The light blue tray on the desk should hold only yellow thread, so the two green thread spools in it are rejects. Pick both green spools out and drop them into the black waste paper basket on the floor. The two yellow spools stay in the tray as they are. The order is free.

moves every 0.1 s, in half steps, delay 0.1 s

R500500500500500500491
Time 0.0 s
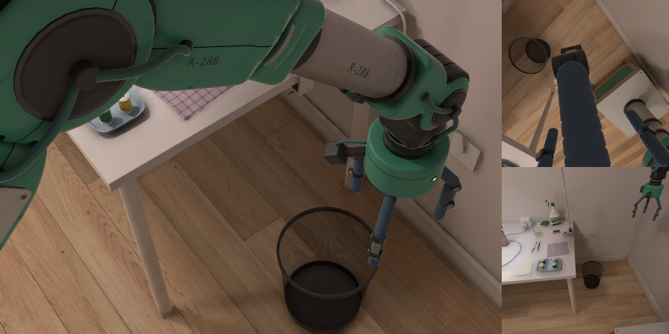C554 R545727389500600500559500419128e468569331

R488500509
R471502522500502500482
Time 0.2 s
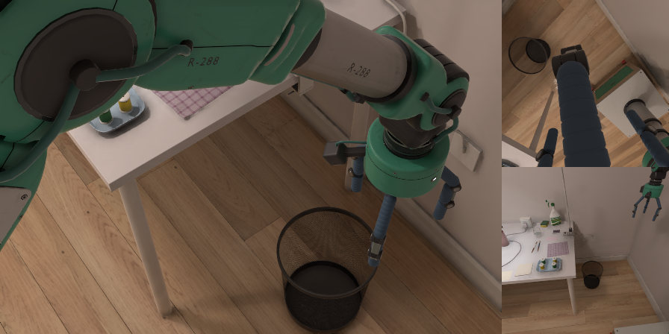C554 R545727390500600500559500419128e468569331

R449504540500504500500
R431506555500504500474
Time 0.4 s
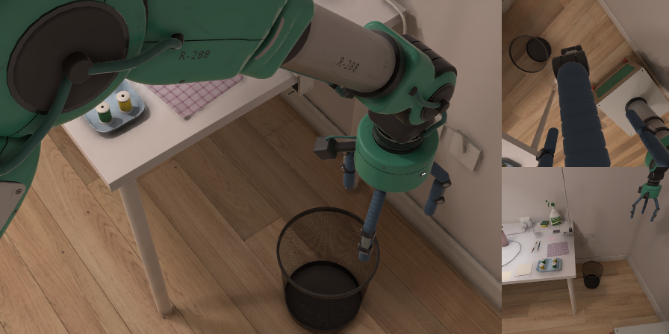C554 R540728393500600500558500419121e467569332

R420508562500506500500
R416508565500508500491
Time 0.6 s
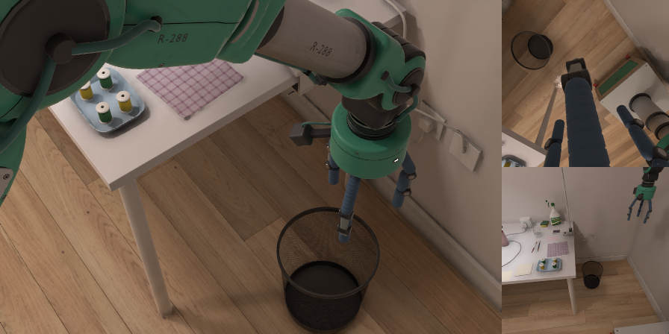C554 R532729399501600500557499418101e463568335

R416510565502508501500
R415510567502510501491
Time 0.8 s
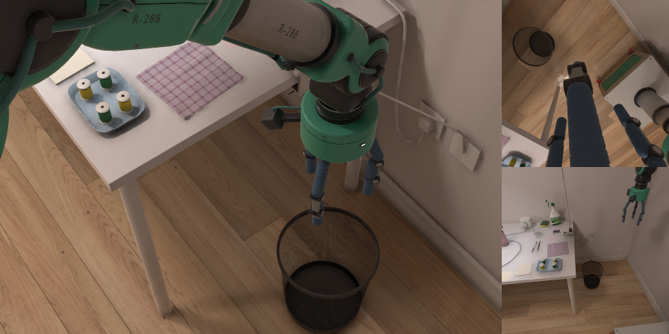C554 R523730406501600499554499416092e459568338

R415510564502512501500
R417510563501512503491
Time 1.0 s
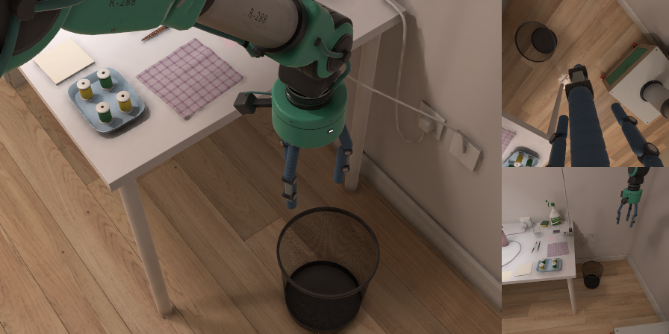C554 R514731413501600499550499414083e455568342

R419512564501514503500
R420514567502514501491
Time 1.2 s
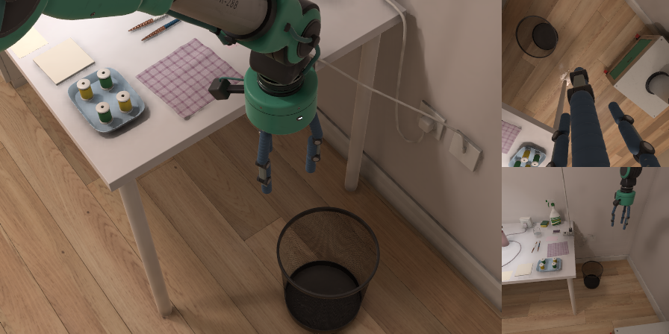C554 R505732420501600499546499411074e452569346

R418514566502514501500
R418516566503514502490
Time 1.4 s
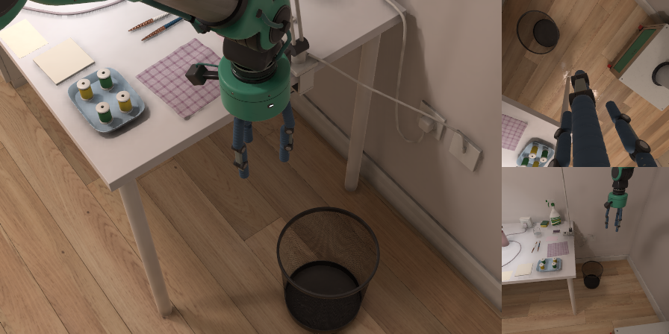C554 R496734428501600499541499409066e448570350

R418520566503514502500
R416522565502516501500
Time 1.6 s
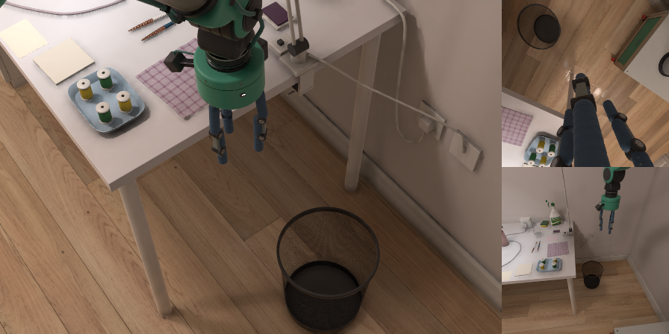C554 R486736435501600500536499407056e445571354

R418522566502516501500
R419524564501514503500
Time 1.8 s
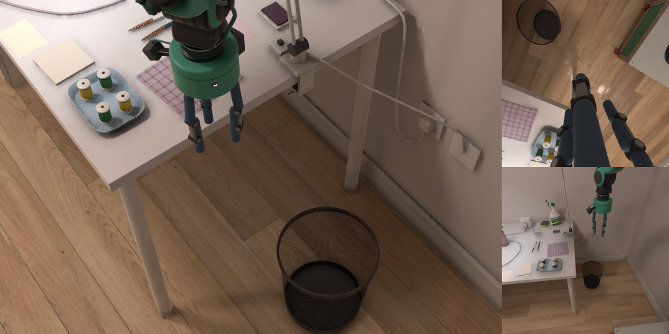C554 R477738442501600499530499405056e441573358

R419524564501512503500
R419524564502512501500
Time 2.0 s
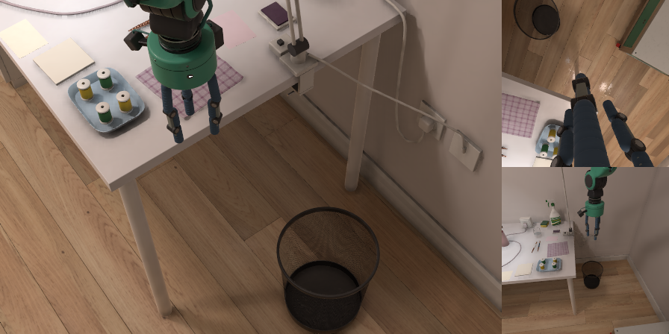C554 R468741449501600499525499403056e437576364

R419528564502512501500
R420530562502512501500
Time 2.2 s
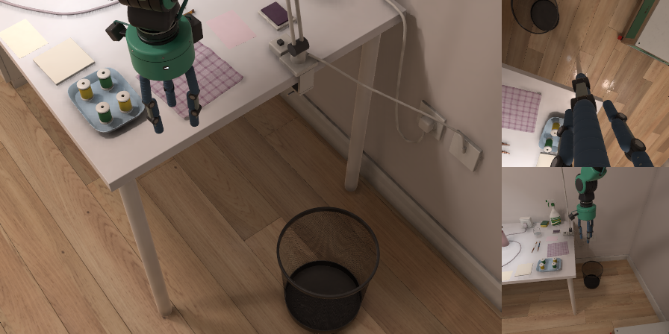C554 R459743456501600499521499402056e433579369

R422534563503510502500
R421536561503508502500
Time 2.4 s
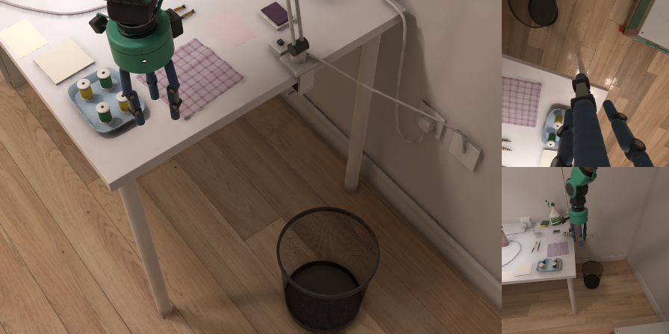C554 R450747463501600499516499401056e429582374

R423538562502506501500
R422540563502506501500
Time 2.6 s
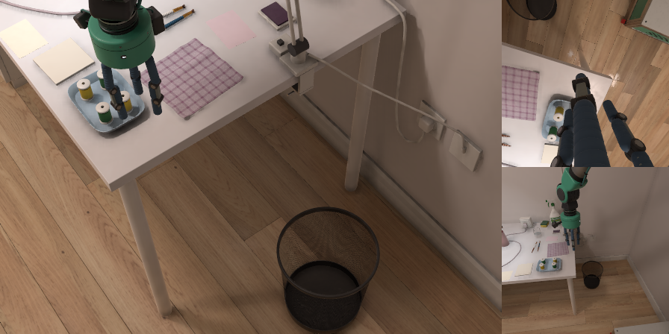C554 R439752471501600499513499401056e423589382

R426544561
R428546557
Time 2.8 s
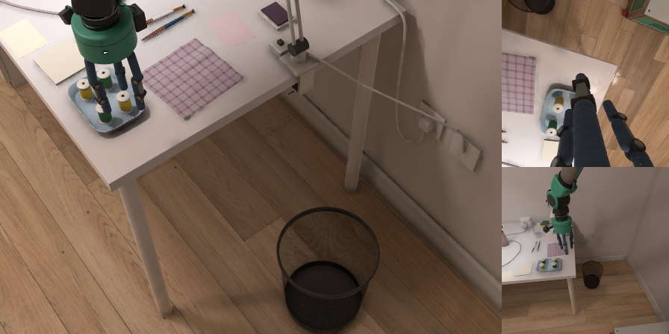C554 R433756476501600499511499401056e421591385

R435546553
R445538547
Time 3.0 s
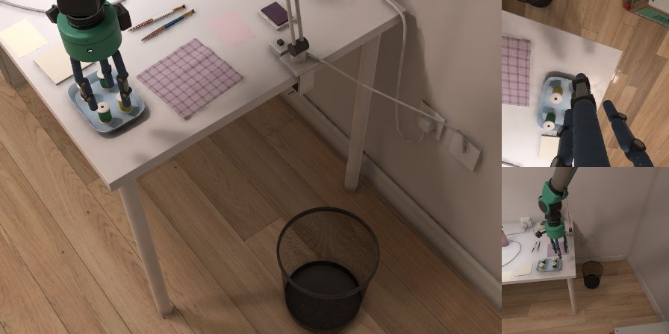C554 R423762484501600499511499401056e416600392

R459528534
R473520523
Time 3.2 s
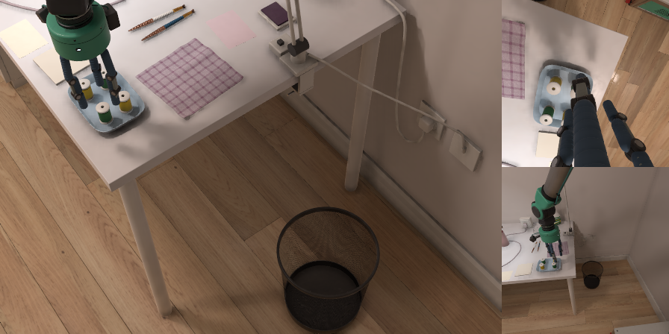C554 R420765487501600499511499401056e414602394

R483512513
R494504506
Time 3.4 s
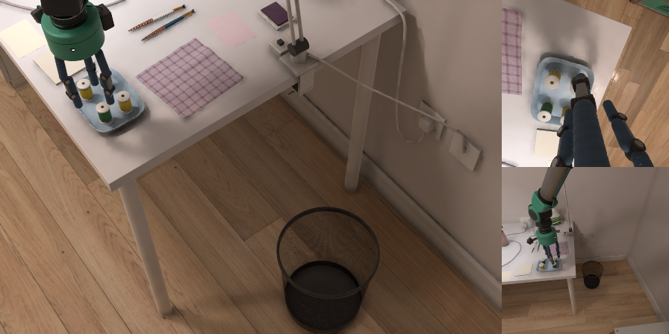C554 R416767489501600500511500401056e412605397

hold
hold
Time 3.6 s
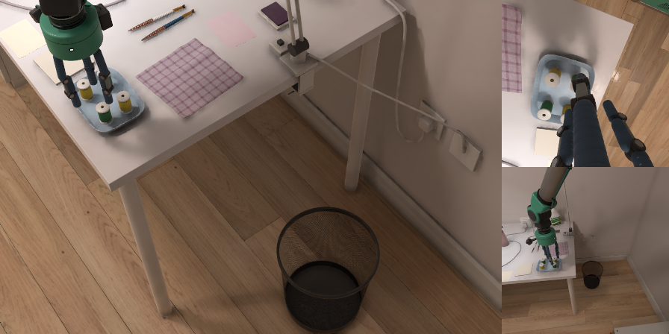C554 R416767489500600500511500401056e412605397

R502502501
R506516506
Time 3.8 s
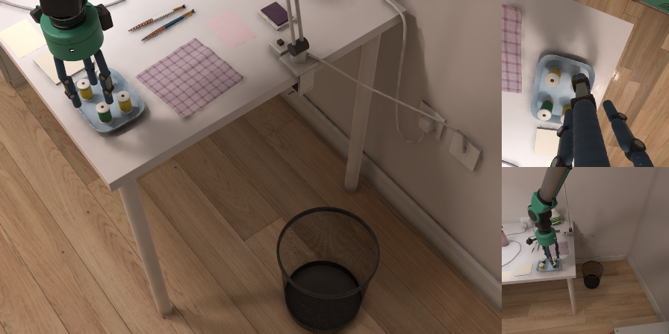C554 R416767489500600500511500401056e412605397

R512532511
R510546510
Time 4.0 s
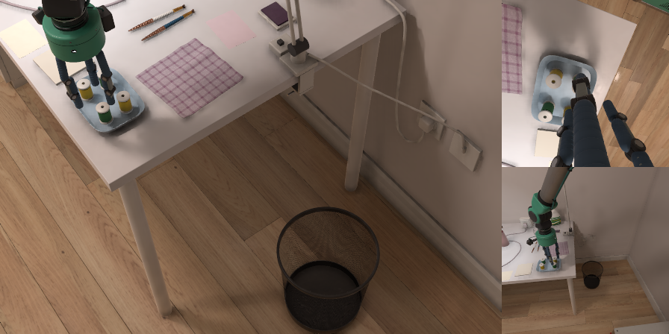C554 R417770490500600500511500401056e412606398

R505550507
R501546503
